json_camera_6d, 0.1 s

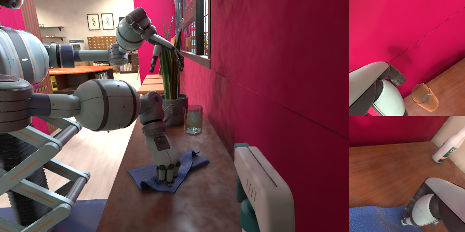R -16 180 605, -2 91 42, 44 38 -82, 0, tips 13 43 125, 16 52 126, 6 44 67, -10 41 59. L -31 -188 880, 4 95 31, -100 5 -3, 96, tips 15 12 123, 21 -106 124, 4 -106 125, -13 -107 122. Camera 974, -4 -95 -31
{"right": {"position": [-0.016, 0.180, 0.605], "rotation": [0.900, -0.169, 0.402, 0.436, 0.381, -0.815], "gripper": 0.000, "thumb": [0.013, 0.043, 0.125], "index": [0.016, 0.052, 0.126], "middle": [0.006, 0.044, 0.067], "ring": [-0.010, 0.041, 0.059]}, "left": {"position": [-0.031, -0.188, 0.880], "rotation": [0.049, 0.304, -0.951, -0.998, 0.052, -0.034], "gripper": 0.096, "thumb": [0.015, 0.012, 0.123], "index": [0.021, -0.106, 0.124], "middle": [0.004, -0.106, 0.125], "ring": [-0.013, -0.107, 0.122]}}

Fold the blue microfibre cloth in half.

{"right": {"position": [-0.016, 0.174, 0.603], "rotation": [0.900, -0.171, 0.402, 0.436, 0.369, -0.820], "gripper": 0.000, "thumb": [0.016, 0.044, 0.123], "index": [0.018, 0.050, 0.123], "middle": [0.006, 0.044, 0.070], "ring": [-0.010, 0.040, 0.062]}, "left": {"position": [-0.031, -0.188, 0.880], "rotation": [0.048, 0.304, -0.951, -0.998, 0.053, -0.034], "gripper": 0.096, "thumb": [0.015, 0.012, 0.123], "index": [0.021, -0.106, 0.124], "middle": [0.004, -0.106, 0.125], "ring": [-0.013, -0.107, 0.122]}}
